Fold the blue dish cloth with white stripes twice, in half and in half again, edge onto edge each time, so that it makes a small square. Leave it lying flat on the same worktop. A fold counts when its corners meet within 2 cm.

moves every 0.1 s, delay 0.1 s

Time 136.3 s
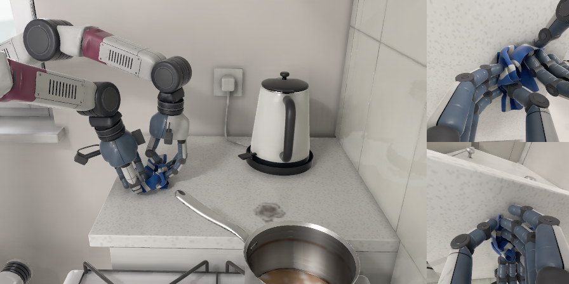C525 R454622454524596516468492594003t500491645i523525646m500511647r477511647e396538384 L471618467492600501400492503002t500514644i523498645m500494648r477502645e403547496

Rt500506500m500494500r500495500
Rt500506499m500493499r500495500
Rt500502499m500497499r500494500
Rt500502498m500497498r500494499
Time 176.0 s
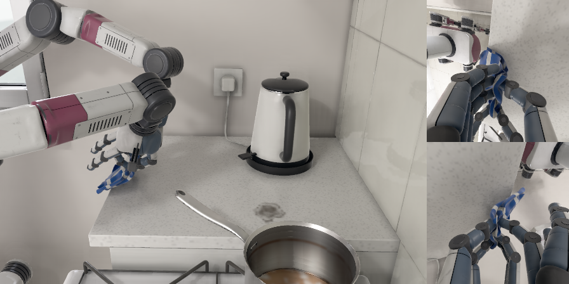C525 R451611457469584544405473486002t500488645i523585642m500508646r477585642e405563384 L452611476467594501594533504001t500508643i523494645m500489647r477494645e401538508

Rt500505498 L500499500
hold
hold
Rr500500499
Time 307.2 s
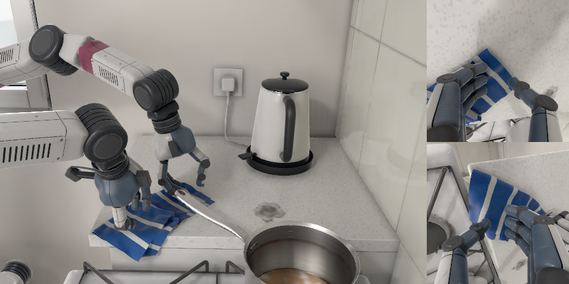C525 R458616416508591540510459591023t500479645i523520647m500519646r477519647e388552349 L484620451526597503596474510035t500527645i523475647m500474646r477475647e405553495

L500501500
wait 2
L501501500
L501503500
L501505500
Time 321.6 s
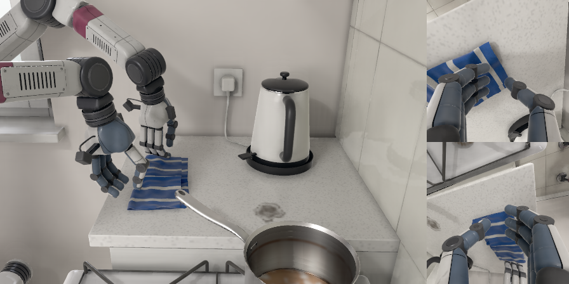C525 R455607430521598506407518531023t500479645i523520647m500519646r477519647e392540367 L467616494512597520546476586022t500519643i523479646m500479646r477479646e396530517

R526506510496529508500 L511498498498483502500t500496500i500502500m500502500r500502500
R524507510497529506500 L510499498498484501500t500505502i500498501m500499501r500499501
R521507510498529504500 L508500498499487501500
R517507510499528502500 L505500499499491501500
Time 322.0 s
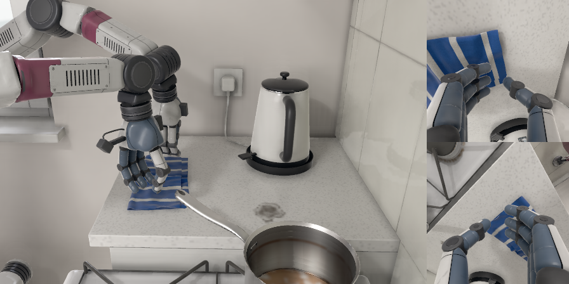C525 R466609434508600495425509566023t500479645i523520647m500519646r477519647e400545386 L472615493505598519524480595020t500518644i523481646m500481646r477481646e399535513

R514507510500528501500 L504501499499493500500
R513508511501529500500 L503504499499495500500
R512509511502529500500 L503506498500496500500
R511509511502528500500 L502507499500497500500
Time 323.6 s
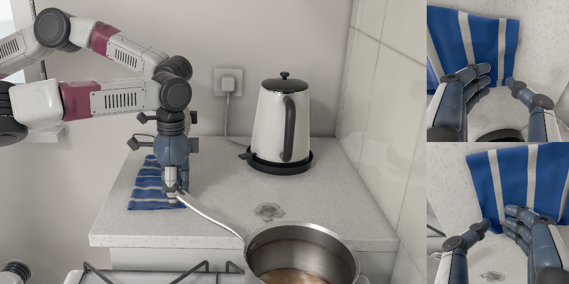C525 R476621444500600496503504600023t500479645i523520647m500519646r477519647e405562410 L475621491500598518503482598024t500522645i523479647m500480647r477480647e404544509

R500504500 L500503500
R500506500 L500506501
R500505500 L500506501
R500503499 L500505501
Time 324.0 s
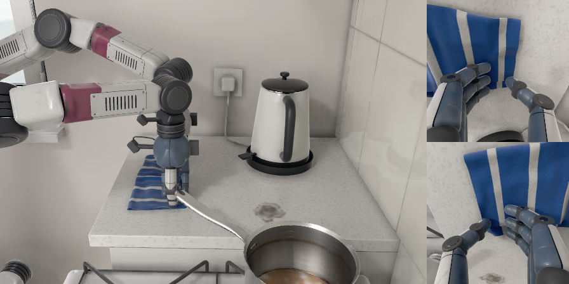C525 R476623444500600496503504600023t500479645i523520647m500519646r477519647e405563410 L475622491500598518503482598024t500522645i523480647m500480647r477480647e404544509

R500503499i500499500 L500505501m500499500
hold
R501503500 L501505501r500499500
hold
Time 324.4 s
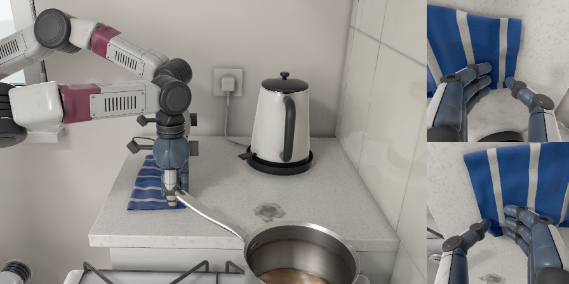C525 R476623443500600496503504600023t500479645i523519647m500519646r477519647e405563410 L475622491500599517503483598024t500522645i523480646m500481646r477480646e404544510

Lm500498501
hold
Rr500501500 Lm500497501r500498501
Rm500500501 Li500498501m500497502
hold
L500504503m500497502
L500504505i500498501m500496502r500497501
Ri500501500 L500504507i500498501
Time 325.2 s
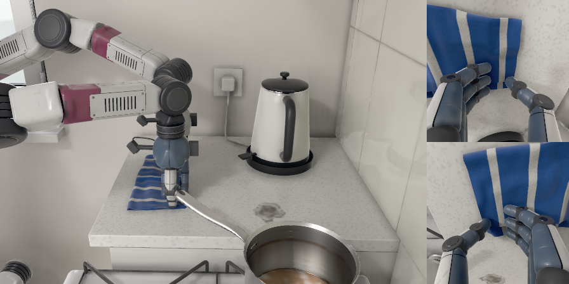C525 R476623443500600497503503600022t500479645i523519647m500518647r477519647e405563410 L475622492500599517503483598024t500522645i523480646m500480646r477480646e404544510

Rm500501501 L501505507
L501505508
L500505508501500500500
L500506508r500500501
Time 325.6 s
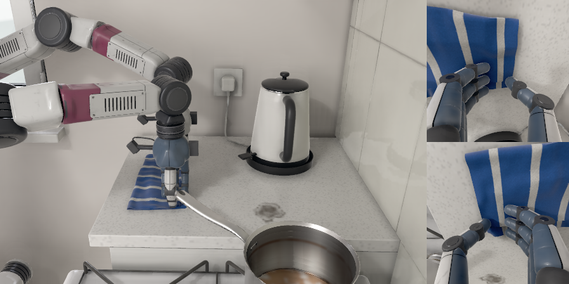C525 R476623443500600497503503600022t500479645i523520647m500519647r477519647e405563410 L475622494500599517503483599027t500522645i523478647m500478647r477478647e404544511

Ri500499500 L500506507i500502500m500501501r500501500
Lm500502500r500502499
Li500503500m500504500r500502499
Ri500498500
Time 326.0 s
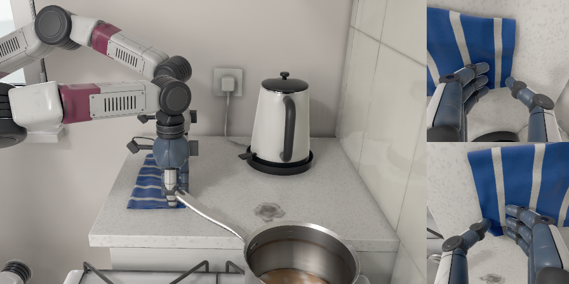C525 R476623444501600497503503600023t500479645i523520647m500520647r477519647e405563410 L475622495501599516503484599029t500522645i523477647m500475647r477479647e404543513

Li500504499m500505500
Rm500499500 Li500504499m500506500
R501502500 L501505503i500504499m500507500
R501501500i500498499 L501503502
R501499500m500498499 L500501501i500499500m500507499
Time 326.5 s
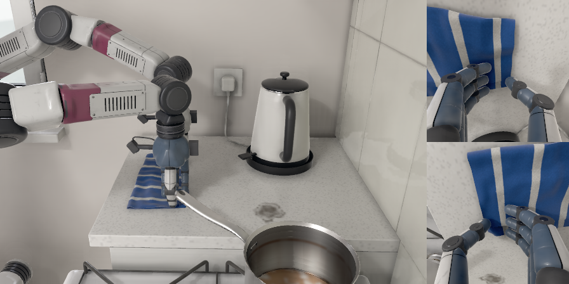C525 R476623444500600497503503600024t500479645i523519647m500521647r477519647e405563410 L475622495501599516503484599027t500522645i523481647m500478647r477479647e404543513

R500497499 L500499500i500499500
R499495500i500501500 L500496499m500504499
R498492499501501500500 L499493498m500499500
R497491499502501501500 L499492498m500497500
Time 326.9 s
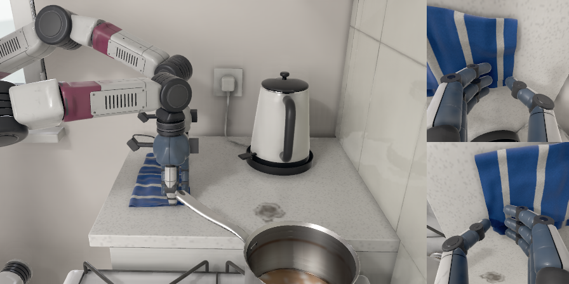C525 R476621444500600496503504600022t500479645i523518646m500519646r477519647e405562410 L475621495501598517503483598021t500522645i523480647m500483646r477479647e403542512

R496491497502500501500 L499492497
R493490497 L499492496
R491487495501500500500 L498492495499501500500
R486484491 L497492491498501500500
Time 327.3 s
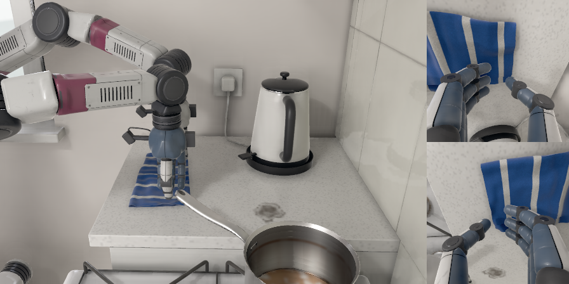C525 R474616443500600498503502600022t500479645i523519646m500519646r477519647e405557406 L475617494501598517503483598024t500522645i523480647m500480646r477479647e402541511

R481483487 L497493487497500501500
R476481483 L497495482497500501500
R473480480 L497496481496500500500
R473481479 L496497482496500500500
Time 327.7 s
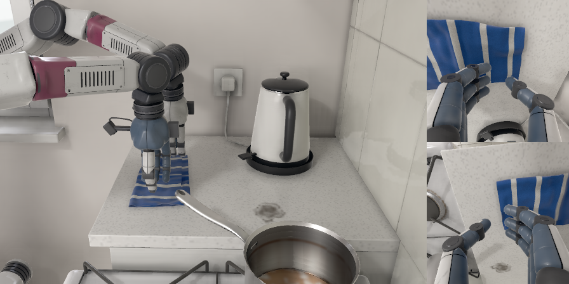C525 R465608437500600499504501600022t500479645i523519646m500519646r477519647e401546393 L473614487500599513504487599024t500522645i523480647m500480646r477479647e402539510

R473482477 L497499484496500500500
R471482473 L498501484496500500500
R469481468 L498502483496500500500
R468481464 L497501483496500500500
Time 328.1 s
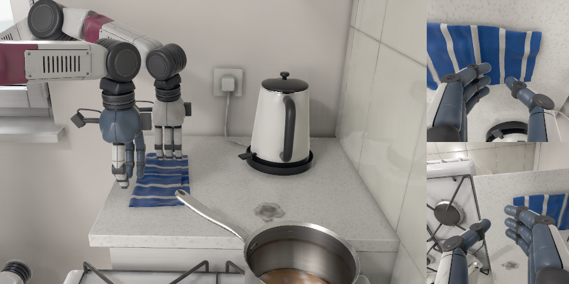C525 R453600426501600499504501600022t500479645i523519646m500519646r477519647e393536377 L472613480500600507504493600024t500522645i523480647m500480646r477479647e401539509

R468482462 L497502484496500500500
R470483464 L498503486496500501500
R474485468 L498503488497500501500
R480490476 L499502492498500500500
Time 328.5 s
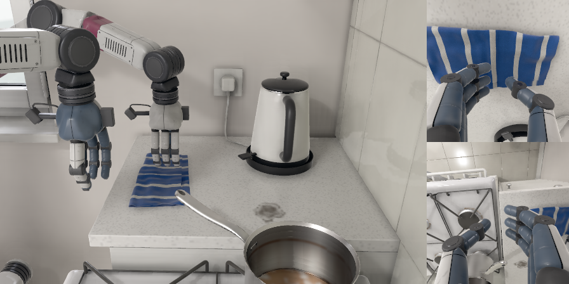C525 R441593413501600500504500600022t500479645i523519646m500519646r477519647e382530360 L471614474500600503504497600024t500522645i523480647m500480646r477479647e401539507

R487494483 L499501494498500500500
R494497491
hold
hold
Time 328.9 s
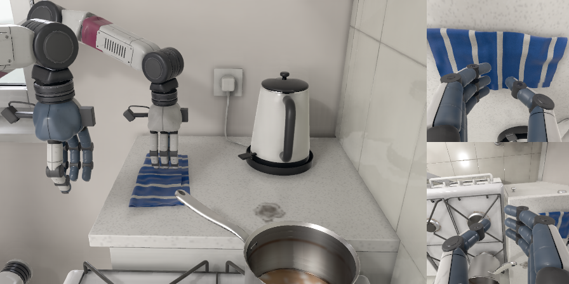C525 R434590406500600499504501600022t500479645i523519646m500519646r477519647e375529353 L470614471499600500504500600024t500522645i523480647m500480646r477479647e401540507

hold
R507504511501500499500 L500500504501500500500
R514509523503500499500 L500500508502500500500
R520514533504500498500 L501501513502499500500
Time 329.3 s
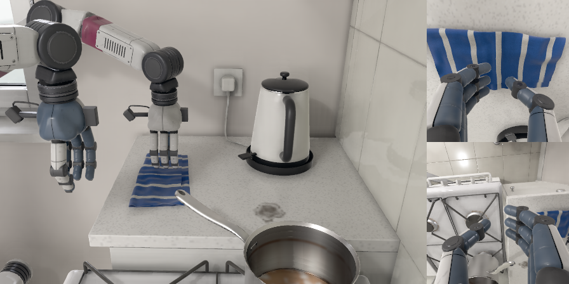C525 R436591408501600500504500600022t500479645i523519646m500519646r477519647e376529354 L470614472499600501504499600024t500522645i523480647m500480646r477479647e401539507

R524517537505500498500 L501501514503499500500
R526518540505500497500 L500500515503500499500
R528519542505500497500 L499499516504500499500
R527519542505500497500 L499499517504500500500
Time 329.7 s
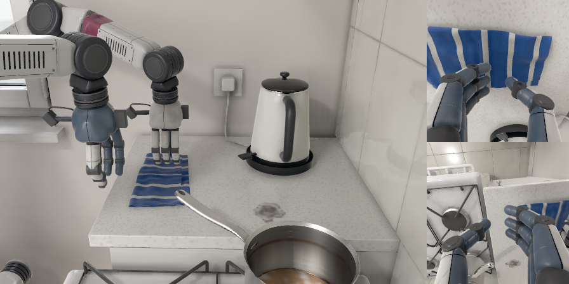C525 R445597422503600506504494600022t500479645i523519646m500519646r477519647e386532365 L471614478500600504503496600024t500522645i523480647m500480646r477479647e401538509

R527519539506500497500 L500500517504500501500
R526519534505500497500 L500501516503500500500
R525519531504500497500 L500501516503500500500
R525518531504500497500 L500502517504500500500
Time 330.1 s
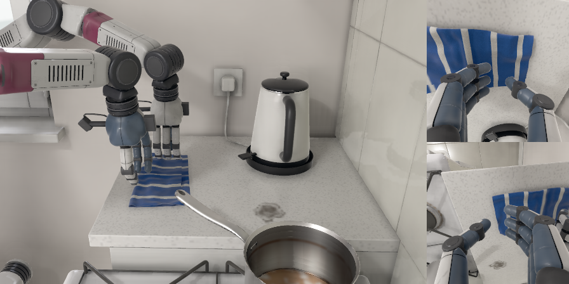C525 R458606440506599513503487599022t500479645i523519646m500519646r477519647e395539378 L471614486501600510503490599024t500522645i523480647m500480646r477479647e400536511

R526518530504500497500 L500504517504500500500
R524519527504500497500 L500505516504500500500
R521518523504500497500 L500505515503500500500
R516515517 L500505511502500500500
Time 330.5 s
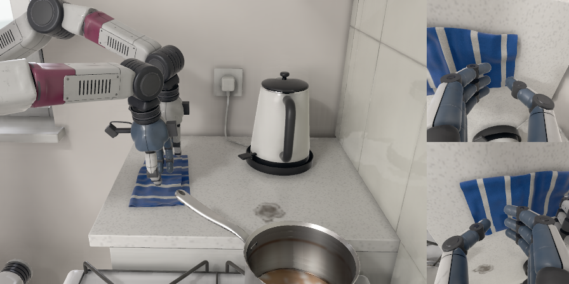C525 R469613452509598518503481598022t500479645i523519646m500519646r477519647e401548390 L471616493500599515503485599024t500522645i523480647m500480646r477479647e400536513

R511513511 L500506507502500500500
R506511505501500499500 L500507503
R502509501 L500507500
R500508499 L500507500
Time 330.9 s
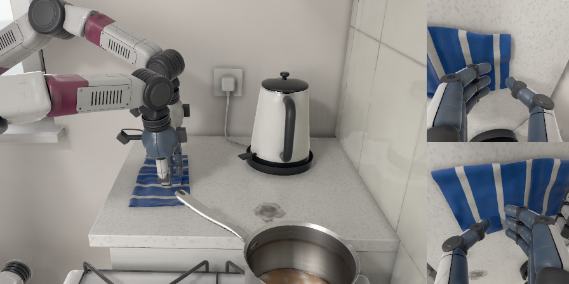C525 R473619456510597520502479598022t500479645i523519646m500519646r477519647e404554396 L471618496500598517503483598024t500522645i523480647m500480646r477479647e400536513

R500507500 L500508500
R500506500 L500507500
R500504500 L500505500
hold
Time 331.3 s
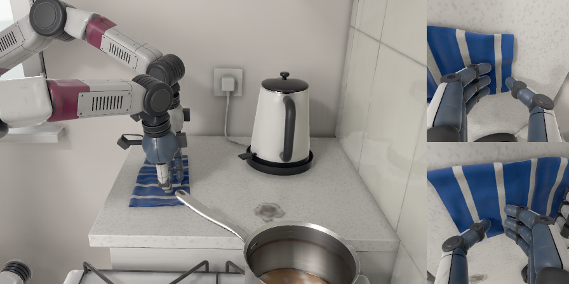C525 R473621456511597520503479598022t500479645i523519646m500519646r477519647e404555396 L471621496500598518503482598024t500522645i523480647m500480646r477479647e401537513

hold
hold
R501501500 L500501500
hold
R502501500 L502501500
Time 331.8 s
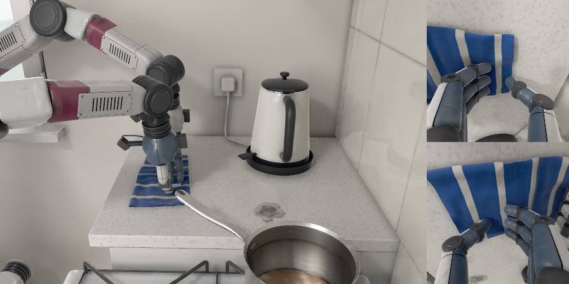C525 R473622456511597520502479598022t500479645i523519646m500519646r477519647e404555396 L471621496501598517503483598024t500522645i523480647m500480646r477479647e401537513

R503501500 L503500500
R505501500 L505500500
R506500500 L506500500
R505500501 L506500500
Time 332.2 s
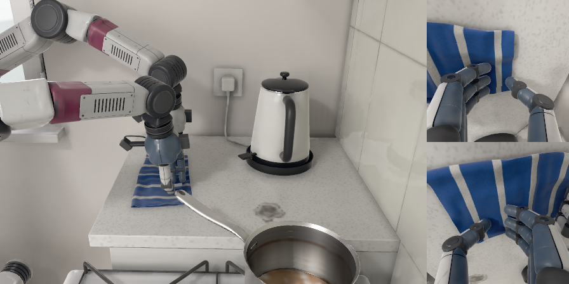C525 R474622456511597520502479598022t500479645i523519646m500519646r477519647e405556397 L472622496500598517503483598024t500522645i523480647m500480646r477479647e401539513

R504500501 L505500500
hold
R501500500
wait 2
R498500500
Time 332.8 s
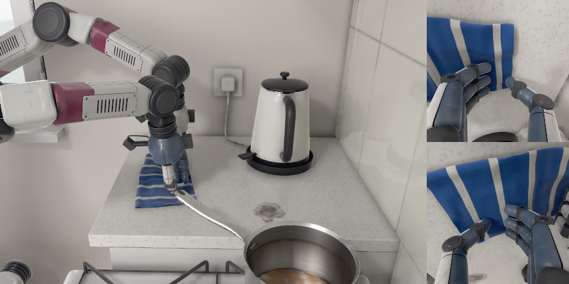C525 R476622456511597520502479598022t500479645i523519646m500519646r477519647e405557399 L474622496500598517503483598024t500522645i523480647m500480646r477479647e402541512

R496500499
R495500499 L500499500
R494500499 L500498500
R494500499 L500498500
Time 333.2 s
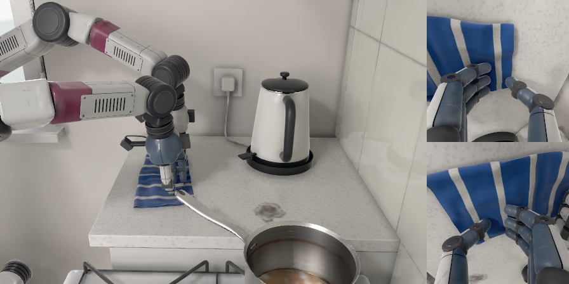C525 R474622456511597521502479598022t500479645i523519646m500519646r477519647e405556397 L474621496500598518503482598024t500522645i523480647m500480646r477479647e402540512

R496499498 L500497500
R497495498 L500492500
R498490499 L500488500
R498487499 L500486500
